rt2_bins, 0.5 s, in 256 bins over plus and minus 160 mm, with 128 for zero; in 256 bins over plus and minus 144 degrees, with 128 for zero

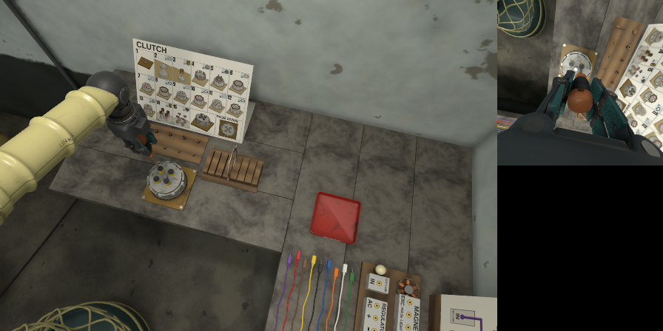R 801 -139 279, -1 -3 -100, 99 11 -1, 31. Base. Camera 543 -581 1071, 37 17 -91, 41 -91 0

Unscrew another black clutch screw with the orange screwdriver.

0 128 129 121 128 128 125 254 128 128 128
